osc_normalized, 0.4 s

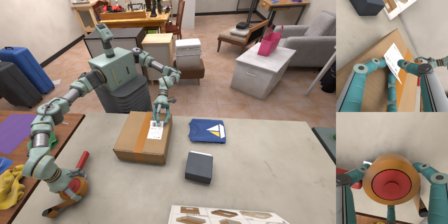R 478 -668 844, 0 0 -100, 37 -93 0, 100, tips 0 -59 147, 52 27 147, -51 26 147. L 601 -175 930, 40 -79 -47, 21 -42 88, 28, tips 0 22 147, 19 -11 147, -19 -11 146. Base. Camera 1014 -554 1561, -47 53 -71, 79 61 -7

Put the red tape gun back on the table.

[-0.001, 0.004, -0.023, 0.000, 0.000, 0.000, -0.20, 0.000, 0.000, 0.000, 0.000, 0.000, 0.000, 0.000, 0.000, 0.000, 0.000, 0.000, 0.000, 0.000, 0.000, 0.000, 0.61, 0.000, 0.000, 0.000, 0.000, 0.000, 0.000, -0.006, 0.001, 0.002, 0.000, 0.000, 0.000]
